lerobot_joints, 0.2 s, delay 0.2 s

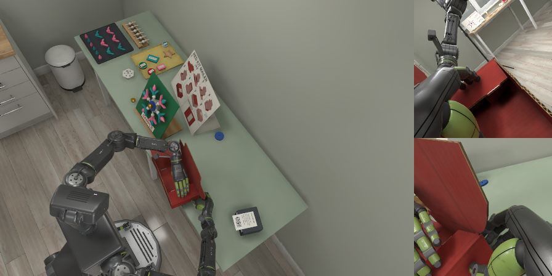R joints 81 49 -111 94 24 14 121, 513 -67 903, -16 87 -47, 97 22 7, 36, tips 13 21 124, 21 73 126, 4 72 125, -13 66 122, -28 69 109. L joints 67 32 -75 74 -48 72 97, 460 38 896, -16 -39 -91, 31 85 -42, 96, tips 15 7 122, 21 -113 119, 5 -118 118, -12 -116 116, -28 -115 95. Torso joints 397. Base. Camera 171 -390 2444, 34 33 -88, 82 -57 10
{"right_j1.pos": 80.8, "right_j2.pos": 48.9, "right_j3.pos": -111.2, "right_j4.pos": 94.3, "right_j5.pos": 23.7, "right_j6.pos": 13.9, "right_j7.pos": 121.3, "right_grip.pos": 38, "right_thumb_x.pos": 13.2, "right_thumb_y.pos": 21.5, "right_thumb_z.pos": 124.5, "right_index_x.pos": 21.1, "right_index_y.pos": 73.1, "right_index_z.pos": 125.7, "right_middle_x.pos": 4.0, "right_middle_y.pos": 72.4, "right_middle_z.pos": 124.9, "right_ring_x.pos": -12.6, "right_ring_y.pos": 66.4, "right_ring_z.pos": 121.8, "right_little_x.pos": -27.7, "right_little_y.pos": 68.7, "right_little_z.pos": 109.4, "left_j1.pos": 67.4, "left_j2.pos": 32.0, "left_j3.pos": -75.3, "left_j4.pos": 73.8, "left_j5.pos": -47.6, "left_j6.pos": 71.7, "left_j7.pos": 97.4, "left_grip.pos": 100, "left_thumb_x.pos": 15.1, "left_thumb_y.pos": 7.2, "left_thumb_z.pos": 122.4, "left_index_x.pos": 21.4, "left_index_y.pos": -113.4, "left_index_z.pos": 119.2, "left_middle_x.pos": 4.9, "left_middle_y.pos": -118.3, "left_middle_z.pos": 118.2, "left_ring_x.pos": -12.0, "left_ring_y.pos": -115.8, "left_ring_z.pos": 116.2, "left_little_x.pos": -27.7, "left_little_y.pos": -114.6, "left_little_z.pos": 94.6, "t1.pos": 397.4, "forward.pos": 0.0, "left.pos": 0.0, "turn_left.pos": 0.0}

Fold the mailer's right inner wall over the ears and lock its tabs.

{"right_j1.pos": 80.4, "right_j2.pos": 48.8, "right_j3.pos": -110.8, "right_j4.pos": 94.3, "right_j5.pos": 23.7, "right_j6.pos": 13.8, "right_j7.pos": 121.0, "right_grip.pos": 35, "right_thumb_x.pos": 14.9, "right_thumb_y.pos": 22.2, "right_thumb_z.pos": 124.6, "right_index_x.pos": 20.5, "right_index_y.pos": 69.8, "right_index_z.pos": 125.2, "right_middle_x.pos": 4.1, "right_middle_y.pos": 71.8, "right_middle_z.pos": 124.8, "right_ring_x.pos": -12.6, "right_ring_y.pos": 67.0, "right_ring_z.pos": 121.7, "right_little_x.pos": -27.8, "right_little_y.pos": 69.0, "right_little_z.pos": 109.4, "left_j1.pos": 69.4, "left_j2.pos": 33.4, "left_j3.pos": -77.8, "left_j4.pos": 76.4, "left_j5.pos": -52.3, "left_j6.pos": 68.9, "left_j7.pos": 100.9, "left_grip.pos": 100, "left_thumb_x.pos": 13.7, "left_thumb_y.pos": 23.4, "left_thumb_z.pos": 117.0, "left_index_x.pos": 21.4, "left_index_y.pos": -116.4, "left_index_z.pos": 118.2, "left_middle_x.pos": 3.9, "left_middle_y.pos": -117.3, "left_middle_z.pos": 119.2, "left_ring_x.pos": -12.0, "left_ring_y.pos": -117.8, "left_ring_z.pos": 115.2, "left_little_x.pos": -27.8, "left_little_y.pos": -114.5, "left_little_z.pos": 94.8, "t1.pos": 397.2, "forward.pos": 0.0, "left.pos": 0.0, "turn_left.pos": 0.0}
